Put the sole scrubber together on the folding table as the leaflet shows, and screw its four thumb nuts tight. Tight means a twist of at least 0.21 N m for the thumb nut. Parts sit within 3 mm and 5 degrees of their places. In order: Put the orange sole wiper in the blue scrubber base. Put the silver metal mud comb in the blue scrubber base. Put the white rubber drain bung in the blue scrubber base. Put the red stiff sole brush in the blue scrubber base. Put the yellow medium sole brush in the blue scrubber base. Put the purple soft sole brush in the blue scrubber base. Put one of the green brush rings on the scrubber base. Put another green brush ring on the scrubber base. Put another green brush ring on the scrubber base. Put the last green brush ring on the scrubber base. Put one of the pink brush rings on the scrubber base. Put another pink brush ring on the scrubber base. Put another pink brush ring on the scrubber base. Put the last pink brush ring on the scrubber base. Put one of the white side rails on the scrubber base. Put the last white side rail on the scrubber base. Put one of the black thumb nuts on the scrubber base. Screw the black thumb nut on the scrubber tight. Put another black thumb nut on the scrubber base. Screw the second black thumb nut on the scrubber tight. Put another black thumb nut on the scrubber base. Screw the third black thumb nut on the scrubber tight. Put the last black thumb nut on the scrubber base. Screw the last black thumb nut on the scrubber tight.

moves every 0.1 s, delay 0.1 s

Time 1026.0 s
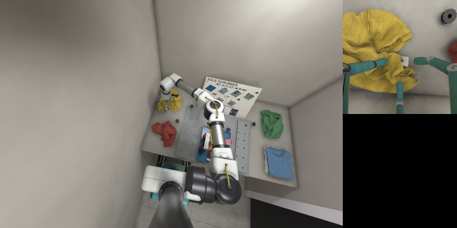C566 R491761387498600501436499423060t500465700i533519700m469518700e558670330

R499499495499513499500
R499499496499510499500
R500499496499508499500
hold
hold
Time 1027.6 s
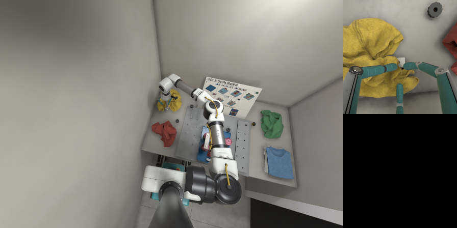C566 R491761385500600499424499435029t500488699i511506700m466520700e557670330

hold
R499502498
R499504496500499500500
R500508493500498500500
R500511491500497500500
R501514489500496500500
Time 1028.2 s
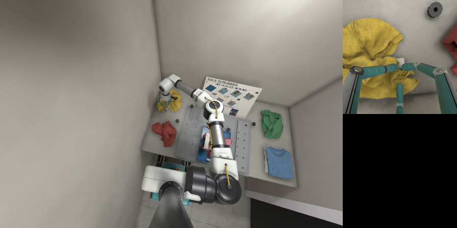C566 R491763384500600499425499434028t500489699i510505699m466520700e558671330

R500516489500496500500
R500517491
R500518493500498500500
R500516498
R500514502
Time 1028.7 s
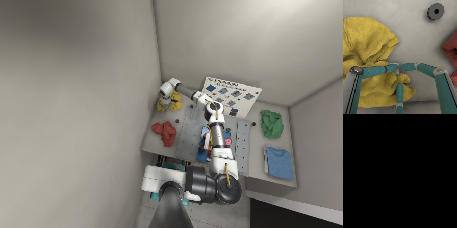C566 R491770381500600499427499431028t500489699i510505699m466520700e559674329

R500509506
R500505507
R500500507
R500498506
R499498504
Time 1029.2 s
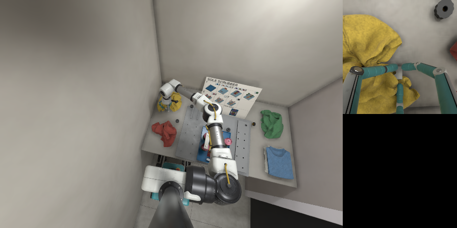C566 R492773383499600499428499431028t500489699i510505699m466520700e557676329

hold
hold
hold
hold
R500499500
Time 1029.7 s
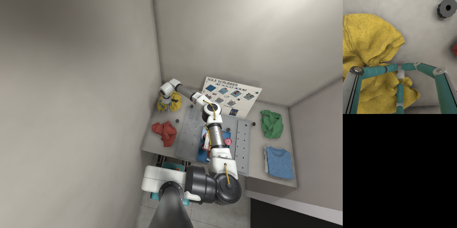C566 R492773384499600499428499431028t500489699i510505699m466520700e556676329

R500499501
R500500502
R499500502
R499500502
hold
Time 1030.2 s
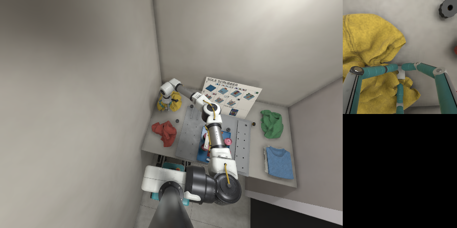C566 R492773385500600499428499431028t500489699i510505699m466520700e555676329

hold
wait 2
Rm501499500
Rm513492501
Rm514492501
Rm514492500
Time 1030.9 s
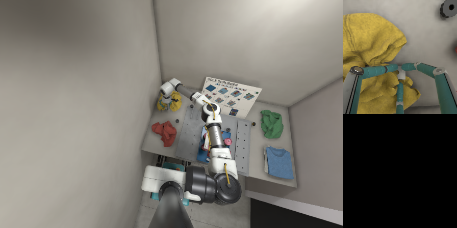C566 R492773385499600499428499431024t500489699i510505699m472516700e555676329

Rm515491499
Ri499501500m516490498
Rm516490497
Rt500503500m517489495
Ri499502500m519488493
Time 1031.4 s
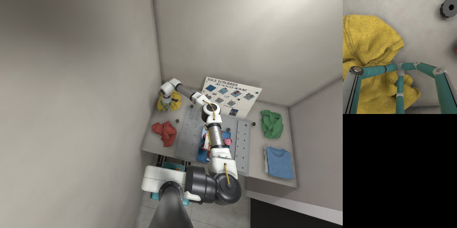C566 R492773385500600499428499431012t500488700i511504700m488507700e555676329

Ri497504500m520487492
Rt500503499i495505500m520487491
Rt500505498i491507499m520487490
hold
Rt500506498i502496499m498499501
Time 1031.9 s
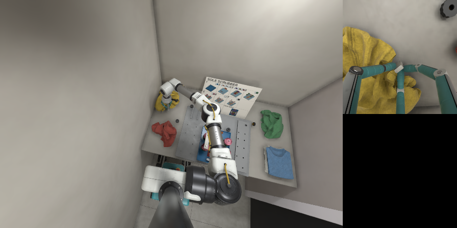C566 R492773385500600499428499431007t500485701i506511700m500502696e555676329

Rt500510497i504494500m493499504
Rt500513495m488499506
Rt500516494m489496504
Rt500517493i500495499m490492502
Rt500516494i501491499m493488499
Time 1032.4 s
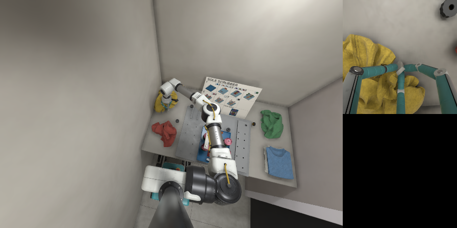C566 R492773385499600499428499431009t500489699i509510700m494506701e555676329

hold
hold
hold
Rt500499502i502493500m506494496
Ri503490499m509491493
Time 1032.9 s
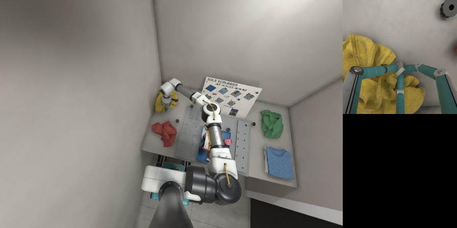C566 R492773385500600499428499431008t500489699i509509700m494505700e555676329

Rt500500502i504487499m510489493
Rt500505499i503489498m509489493
Rt500511496i501493498m506491496
Rt500516494i497499499m502494500
hold
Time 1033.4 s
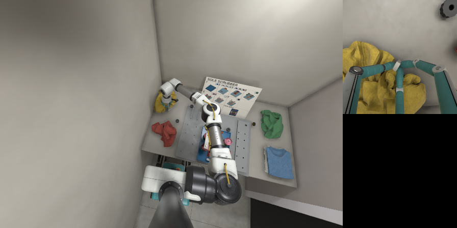C566 R492773385500600499428499431008t500484702i513500699m501500695e555676329

Rt500507498i495506501m495503504
Rt500510496i493508500m491502504
Rt500513494i491509499m488501504
Rt500514494i497502500m487496503
Rt500512495i502495500m491490500
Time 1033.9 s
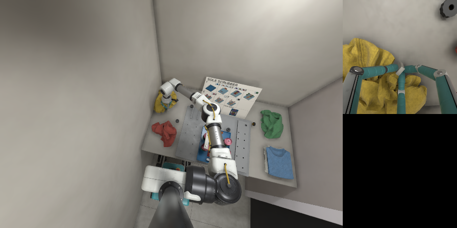C566 R492773385500600499428499431009t500492697i505513699m492508701e555676329

Rt500508498i508487500m498483497
hold
Rt500497502i505494500m508494497
Rt500499502i507493500m512494495
Rt500501502i509493500m515493493
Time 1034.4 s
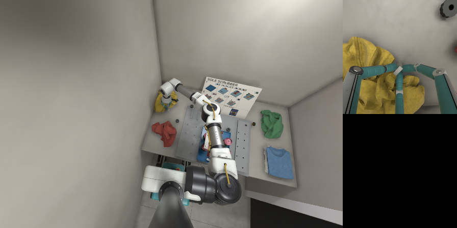C566 R492773385500600499428499431007t500486701i508505699m495503699e555676329

Rt500505500i509494500m515491492
Rt500511497i506497500
Rt500516494i500502500m503493498
hold
hold
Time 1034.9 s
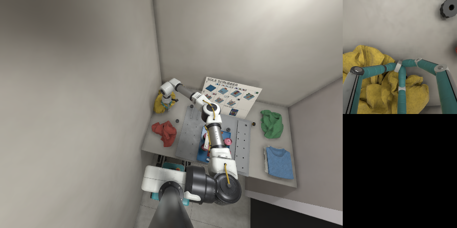C566 R492773385500600499428499431012t500487701i517503700m506503694e555676329

Rt500504498i492503500m484498505
Rt500505497i493502500m476496507
Rt500506496m472495507
Rt500508496m476493504
Rt500508498m491490500
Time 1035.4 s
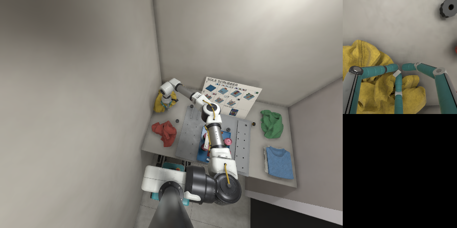C566 R492773385499600499428499431014t500491697i509506700m479501702e555676329

Rt500504501m506492497
Rt500497503
Rt500494502m506498498
Rt500493502
Rt500492502
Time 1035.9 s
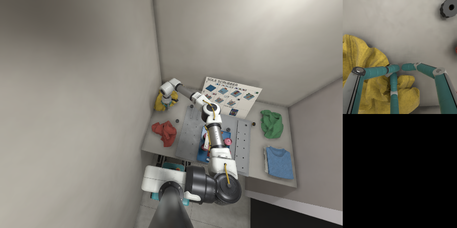C566 R492773385500600499428499431012t500491699i509506700m484493699e555676329

Rt500496501
hold
Rt500502499
Rt500502499
hold
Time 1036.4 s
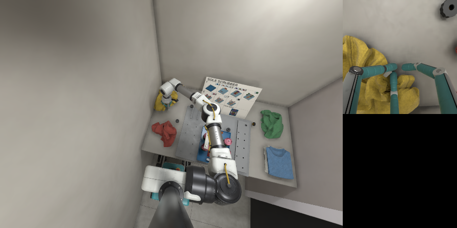C566 R492773385500600499428499431014t500487700i509506700m484493699e555676329

Rt500501500
Rt500494500i506503500m494509501
Rm499512501
Rt500495500m502512500
Rm505507499
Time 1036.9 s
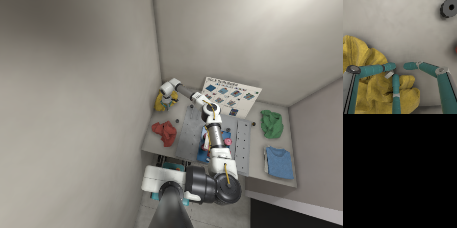C566 R492773385500600499428499431022t500482699i515509700m483505700e555676329

hold
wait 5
R500496499
R500493499
R500489500
R499486500
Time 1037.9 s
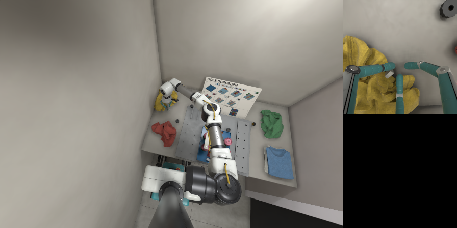C566 R492772385500600499428499431021t500482699i515509700m486508699e556675329

R498484500500503500500
R498483501500506500500
R497483502500509500500
R497484503500511500500
R496486503500511500500
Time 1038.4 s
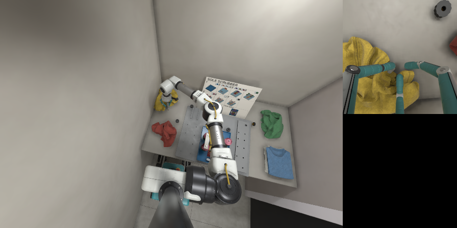C566 R492767386499600499424499435021t500482699i515509700m486508699e556673330

R496489502500510500500
R497492502500508500500
R497494501500506500500
hold
hold
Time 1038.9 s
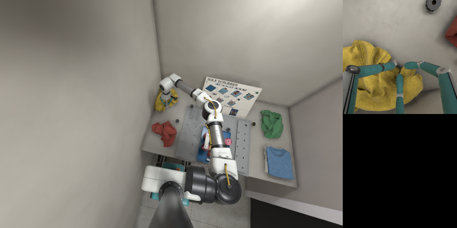C566 R491762387499600499416499446021t500482699i515509700m486508699e555671330

R499498499
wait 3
Rt500493500i506503500m493504500
hold
Rt500493500i507504500m493504500
Rt500492500i507504500m492505500
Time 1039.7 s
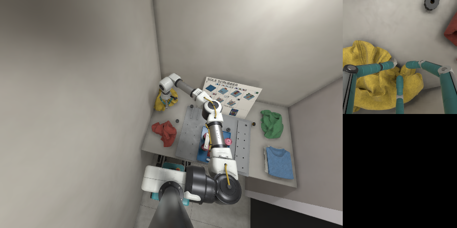C566 R490762387499600499416499446034t500476699i520512700m480511699e555670330

Rt500492500i507504500m492505500
Rt500492500i507504500m492505500
Rt500493500i507504500m493504500
Rt500495500
hold
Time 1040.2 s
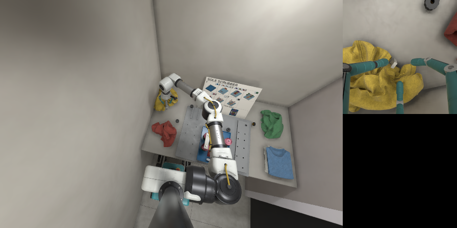C566 R490762387499600499416499446058t500464700i531518700m469518699e555670330

hold
hold
R499500502500501499500
R499502505500503499500
R499504509500505500500
R499506511500506500500
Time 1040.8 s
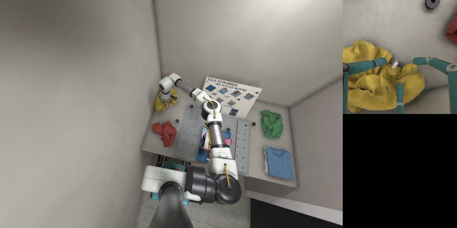C566 R490762388500600499415499448062t500463700i532519700m468519699e554671330

R500507514501507500500
R499508515501508500500
R498511513501507500500
R498513510500505500500
R499515506
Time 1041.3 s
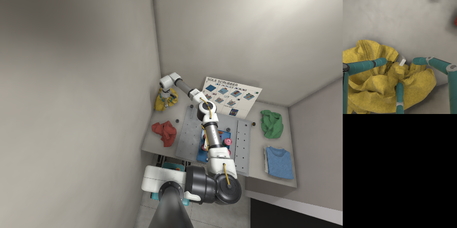C566 R490767394499600499410499457062t500463700i532519700m468519699e547673330

R500515502
R500514500501501499500
R499511499
R499507499
R499505499
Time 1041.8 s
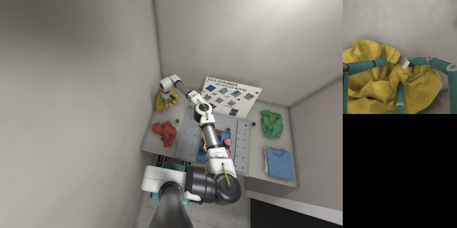C566 R490772395500600499409499458062t500463700i532519700m468519699e544676329

R499503499500500500500
hold
hold
hold
Rt500509500i491495499m508495500
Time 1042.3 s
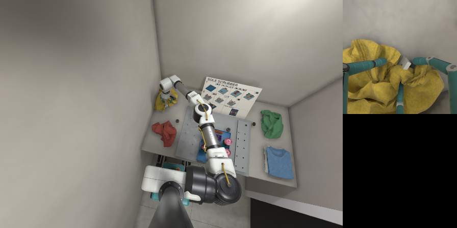C566 R490773395500600499409499458062t500463700i532519700m468519699e544677329

Rt500506502i491495500
Rt500506502i491495500m508495501
Rt500507501i493496500m508495500
Rt500509500
Rt500510500
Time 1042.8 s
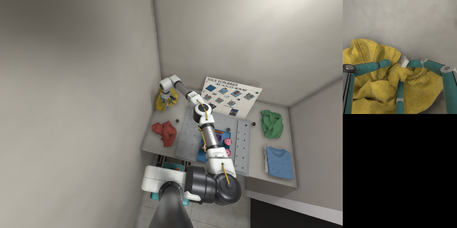C566 R490773395500600499409499458038t500473701i521512700m478513700e544677329

Rt500510499
Rt500510499
Rt500511498
Rt500510498
Rt500510498
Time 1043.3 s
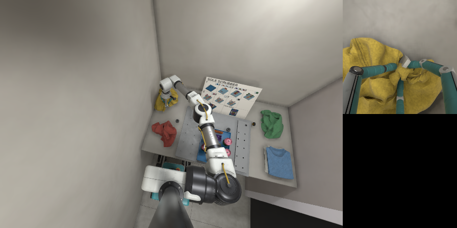C566 R490773395500600499409499458026t500488700i519512700m480512700e544677329

hold
Ri500497500
Ri501494500
Ri501492499
Ri501491499
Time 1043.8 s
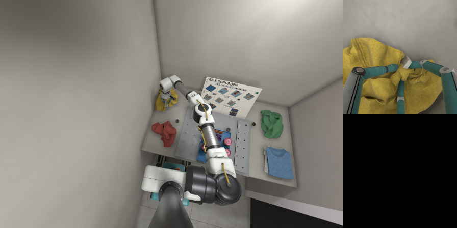C566 R490773395500600499409499458025t500490700i520512700m481514700e544677329

Ri500491498
Ri499492499m500497500
Rt500507498i497494499
Ri496497499
Ri495499499
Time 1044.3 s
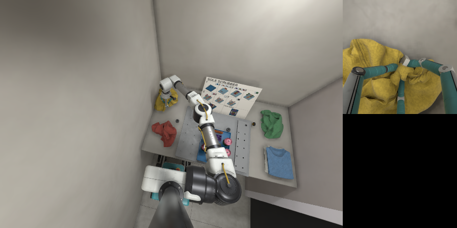C566 R490773395500600499409499458025t500489701i520509700m481514700e544677329

Ri495501499
Ri495501499
hold
Ri498497499
Ri500494499
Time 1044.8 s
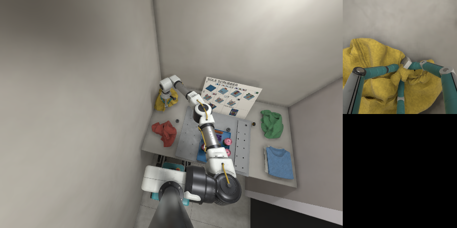C566 R490773395500600499409499458024t500491700i517514699m480514700e544677329

Ri502492499
Ri504491499
Ri505491500
hold
Ri504495501
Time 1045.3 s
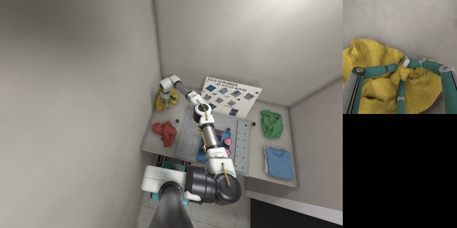C566 R490773395500600499409499458025t500489701i521509699m481514700e544677329

Ri501498501
Ri499500501
R499498499i496502500
R499496499i494503499
R499493499i494502498
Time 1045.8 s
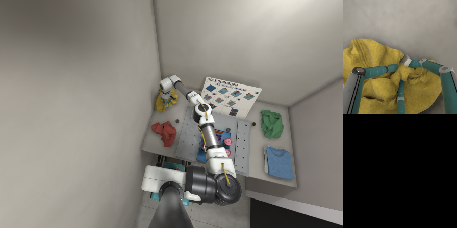C566 R490773395500600499409499458026t500491700i520513701m480514700e544676329

R500490499i496499497
R500487499i499496497
R500484499i501492498
R499483499i503490499
R500482499i503490501
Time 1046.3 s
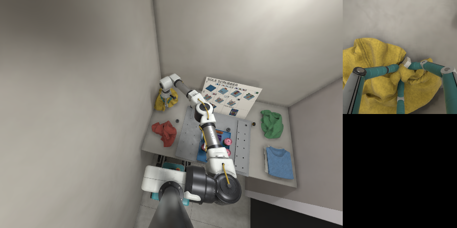C566 R490769395500600499409499458024t500491700i518512698m480514700e545675329

R500482498i502490502
R501483498i500492502
R501483499i499495502
R502483499i498499500
R502482498i497502499
